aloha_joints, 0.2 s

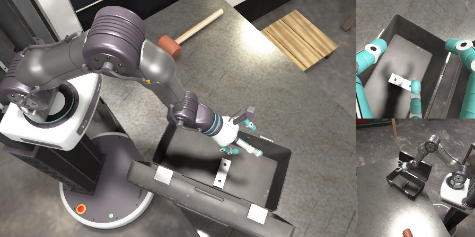R joints -2 46 113 -29 101, 580 16 1040, 76 2 -65, -9 -99 -14, 76, tips 0 -45 123, 39 23 123, -39 22 123. Torso joints 755. Camera 463 -271 1767, -10 40 -91, 98 20 -1
[-0.028, 0.806, 1.977, -0.511, 1.761, 0.64, 0.000, -0.045, 0.123, 0.039, 0.023, 0.123, -0.039, 0.022, 0.123, 0.755]

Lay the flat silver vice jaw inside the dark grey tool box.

done
